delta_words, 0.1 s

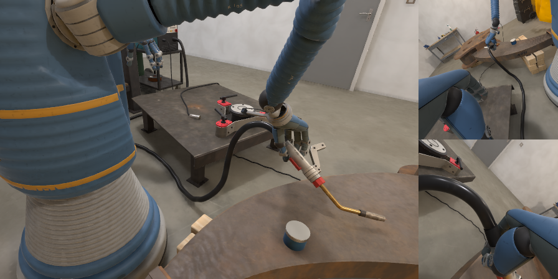R 353 542 822, 18 97 -15, 72 -2 69, 0, tips 28 67 196, 37 85 198, 8 84 197, -22 99 194. L -377 317 1389, 0 100 -1, -92 0 38, 154, tips 26 17 196, 37 -167 198, 7 -168 200, -22 -169 194. Camera 744, 2 50 87, 100 -4 0

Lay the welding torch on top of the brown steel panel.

R right 6 up 6 near 6 tipnear 1t502526490i499486494m500496498r500495498 L right 0t500500500i500500500m500500500r500500500
